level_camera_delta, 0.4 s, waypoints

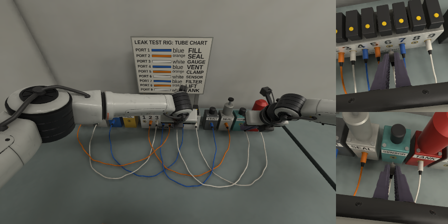R 348 453 464, 2 84 55, 100 0 -4, 11. L 41 454 479, 2 84 55, 100 0 -4, 11. Base. Head 0 38. Camera 517, 0 62 79, 100 0 0

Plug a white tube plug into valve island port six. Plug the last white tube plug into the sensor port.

R499504504500500500489 L500504503500500500489 B500500500 E501500
